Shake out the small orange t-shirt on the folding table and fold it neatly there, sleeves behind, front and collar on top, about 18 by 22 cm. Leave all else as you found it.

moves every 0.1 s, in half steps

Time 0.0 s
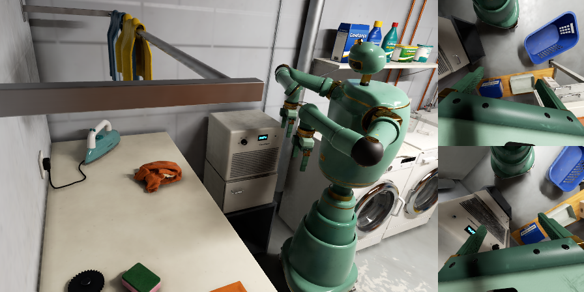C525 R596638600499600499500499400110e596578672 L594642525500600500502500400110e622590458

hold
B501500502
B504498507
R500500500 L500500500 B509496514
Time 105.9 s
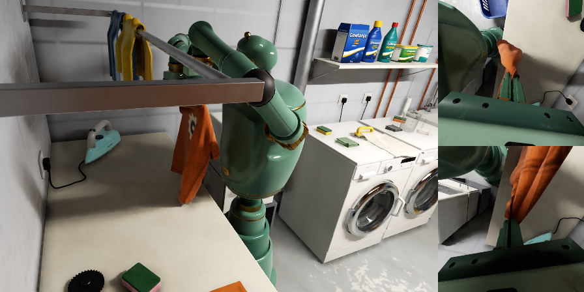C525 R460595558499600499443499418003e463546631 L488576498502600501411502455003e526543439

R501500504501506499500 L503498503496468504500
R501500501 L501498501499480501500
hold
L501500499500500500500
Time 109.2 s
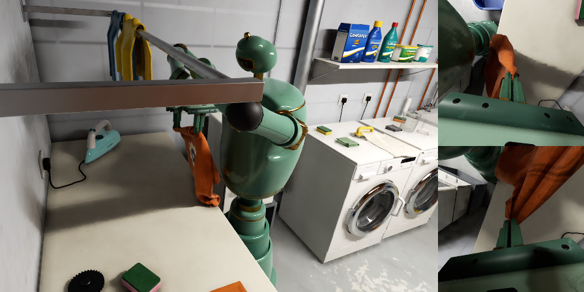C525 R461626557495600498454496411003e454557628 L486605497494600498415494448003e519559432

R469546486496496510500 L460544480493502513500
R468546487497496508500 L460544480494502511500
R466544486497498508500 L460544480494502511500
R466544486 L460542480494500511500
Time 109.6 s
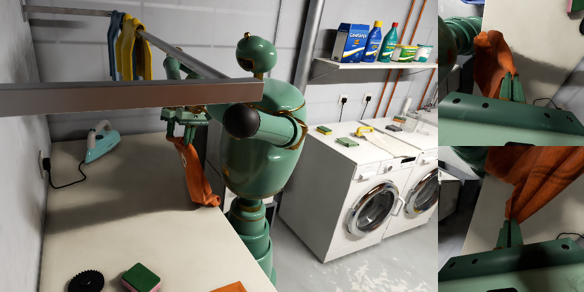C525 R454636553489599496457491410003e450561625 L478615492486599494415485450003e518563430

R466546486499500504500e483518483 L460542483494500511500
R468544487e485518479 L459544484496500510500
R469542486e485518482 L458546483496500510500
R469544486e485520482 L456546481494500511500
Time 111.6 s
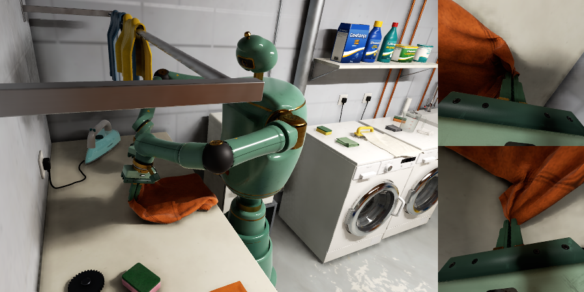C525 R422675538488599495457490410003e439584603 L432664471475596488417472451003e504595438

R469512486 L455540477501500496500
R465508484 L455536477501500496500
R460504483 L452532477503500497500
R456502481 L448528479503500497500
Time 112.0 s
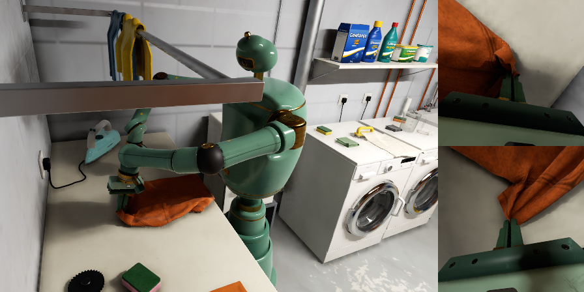C525 R414677534488599495457490410003e439586598 L422672467479597491416477451003e499601447

R456502481 L451526479500500497500
R473500490 L468514487
R490498499
L500498497
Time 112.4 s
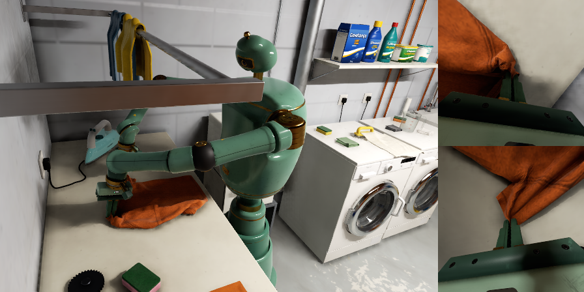C525 R408677532487599494457489410003e438588594 L415676464480598491416479451003e495605457

hold
hold
hold
L500500500500500500515
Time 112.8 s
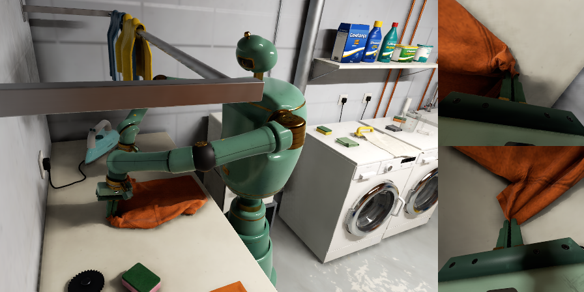C525 R408677532487599494457489410003e438588594 L415676464480598491416478451003e495605457

L499500499
hold
L500502500500498500509
L500502500
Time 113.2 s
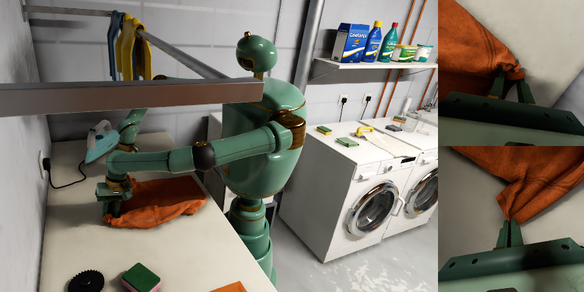C525 R408677532487599495457490410003e438588594 L414676464480598491416479450026e495605457

L497496500500500500500
L499476499
L503456497500500500504
L504448496
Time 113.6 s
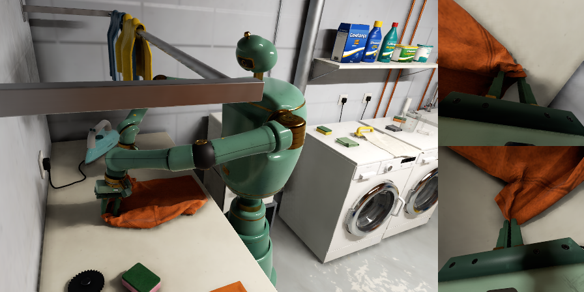C525 R408677532487599495457490410003e438588594 L414672463480598491416479450030e495602456

L509448494500500500505
L535454493500502497500
L567462488501504493505
L582464489503506492500
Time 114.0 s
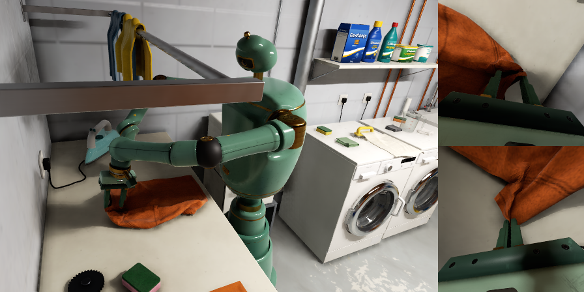C525 R408677532487599494457490410003e438588594 L422662462482598491415480452040e500595445

L585464492504506493505
L583466493503506492500
R501500501 L585466492503506492505
L583466491503504492500
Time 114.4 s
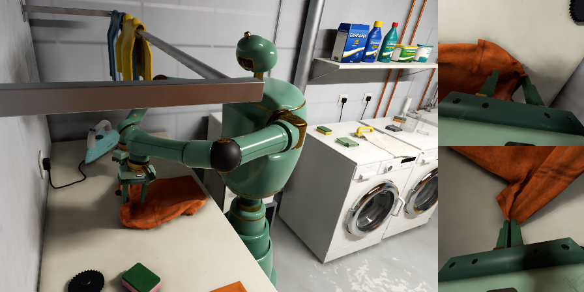C525 R408677532487599494457489410003e438588594 L440655460486599494412485456050e511589430

L583466488504504490510
L585466495503506489500
R497502506501500501500 L583464505503506489510
L583462507503506489500
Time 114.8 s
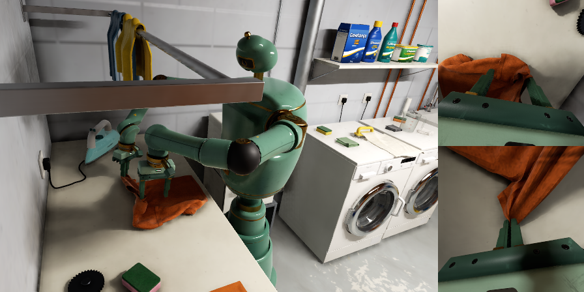C525 R408677531488599493458489410004e438588594 L455648460491600497409491460070e522584421

R497502508 L585458506501504490510
L585456503501504490500e547468476
L582460500501502490500e547468479
L554472497e530484487
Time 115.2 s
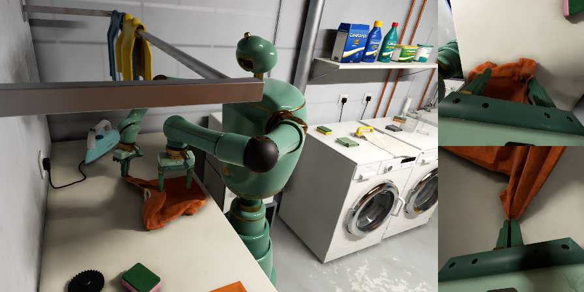C525 R409676530488599492458488410004e438588595 L474640463498600501406499467082e532579416

L521486493499496496500e514492494
hold
L504494490
hold
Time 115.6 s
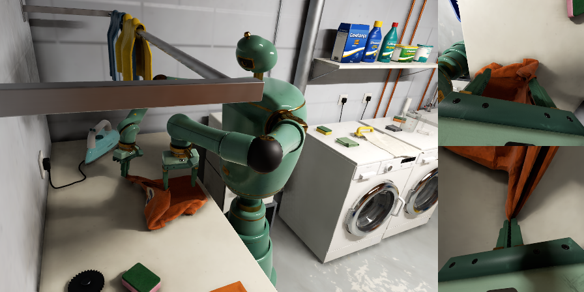C525 R409676530489599492458488410003e438588595 L476639464499600503405500468082e533578416

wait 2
R490508516
hold
L503494492494492500491
L484504493493490501500
L460518494493486504487
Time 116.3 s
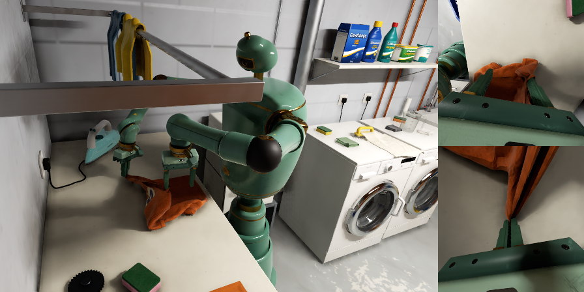C525 R409676530488599492458488410003e438588595 L475639464499600502405499468074e531578416

L445526495493484504500
L439528495491486506492
L439528495491486506500
L439530498493488507492
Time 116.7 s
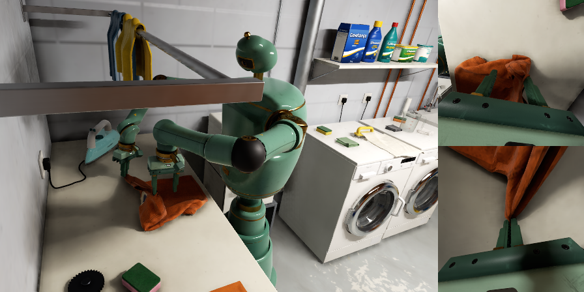C525 R408677531488599493458489410003e438588595 L462646464496600498408495460058e522582421

L439530501494488508500
L441532503493490507494
L439534501494490508500
L438536503496492510495
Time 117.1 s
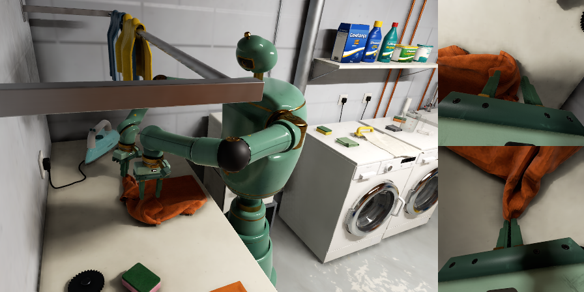C525 R408677532487599494458489410003e438588595 L449653464491599494412489454045e514586428

L438536503497494508500
L436534501497494508495
L436534501497494508500
L435534503497496508495
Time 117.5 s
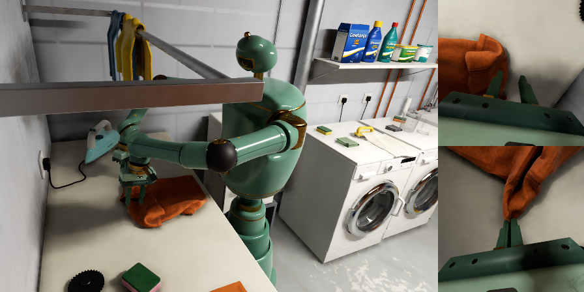C525 R408677532487599494458489410003e438588594 L435661464487599491415484450035e506592436

L436534501497496508500
L436534501497494508500
L448530498
L465528496499498504500
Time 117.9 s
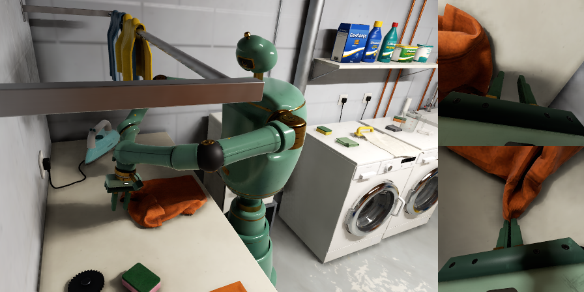C525 R408677532487599494458489410003e438588594 L422668464483598489417480448030e499598446

L475528494
L477526494
L486518497
hold
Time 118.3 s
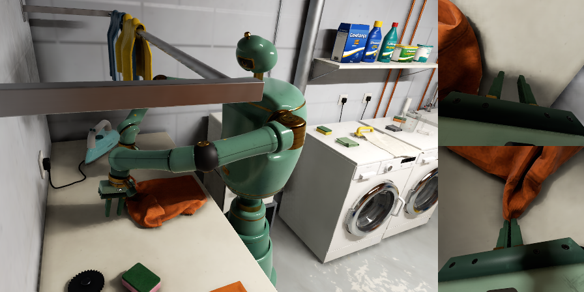C525 R408677532487599494458489410003e438588594 L418673462482598489417479448030e497603452

hold
hold
L500500500
L501498501500500500510
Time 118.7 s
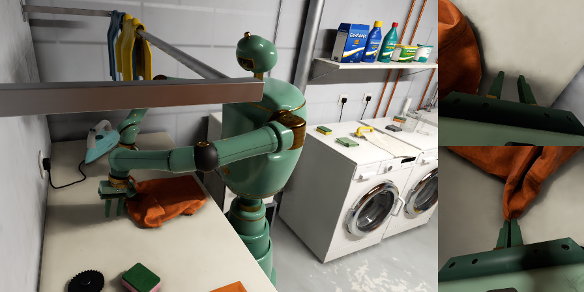C525 R408677532487599494458489410003e438588594 L418673462482598489418479448030e497603452

L517482500500504500500
L537460497501506499513
L547446496503508497500
L547442496503508497510
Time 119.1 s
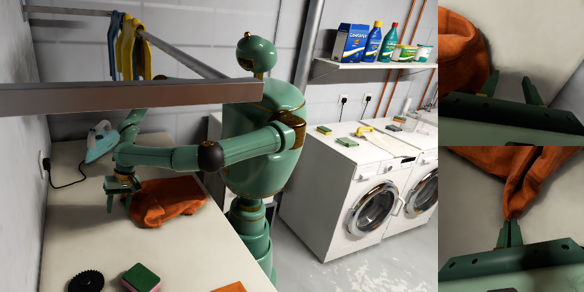C525 R408677532487599494458489410003e438588594 L424666462482598490415480451050e501597443

L544442496501508496500
L544442496501508496510
L555446505503508494500
L566454516504508490510
